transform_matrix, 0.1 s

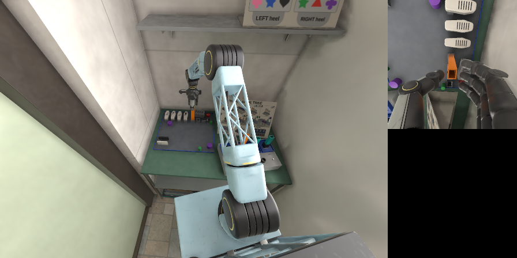R 878 -1 191, 4 -1 -100, 96 -27 4, 34, tips 0 -30 176, 30 28 178, 0 27 179, -30 28 178. Base. Camera 15 186 952, 62 -14 -77, -22 -98 0
matrix: 0.274 0.961 0.041 0.878 0.962 -0.274 -0.013 -0.001 -0.001 0.043 -0.999 0.191; gripper: 0.034; thumb: 0.000 -0.030 0.176; index: 0.030 0.028 0.178; middle: 0.000 0.027 0.179; ring: -0.030 0.028 0.178
base: 0.000 0.000 0.000

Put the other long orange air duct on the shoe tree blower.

matrix: 0.274 0.961 0.043 0.876 0.962 -0.274 -0.013 0.000 -0.001 0.045 -0.999 0.157; gripper: 0.035; thumb: 0.000 -0.031 0.176; middle: 0.000 0.028 0.179
